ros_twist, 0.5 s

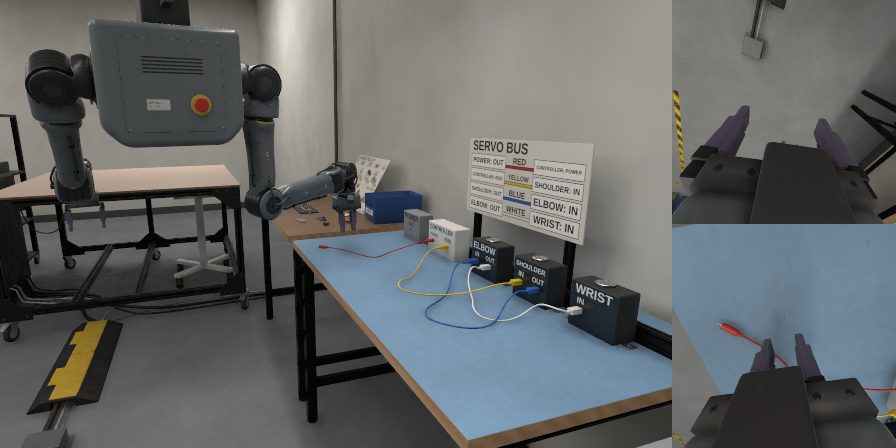R 189 -611 876, 6 -8 -99, -15 -99 7, 32. L 611 239 901, 0 0 -100, 0 -100 0, 94. Base. Camera -1210 176 1263, 86 -45 -23, -47 -88 -1

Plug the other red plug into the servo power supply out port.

right_twist: {linear: {x: 0.048, y: 0.126, z: -0.025}, angular: {x: 0.05, y: 0.14, z: 1.22}}
right_gripper: {position: 0.032}
left_twist: {linear: {x: 0.000, y: 0.000, z: 0.000}, angular: {x: 0.00, y: 0.00, z: 0.00}}
left_gripper: {position: 0.094}
cmd_vel: {linear: {x: 0.000, y: 0.000}, angular: {z: 0.000}}
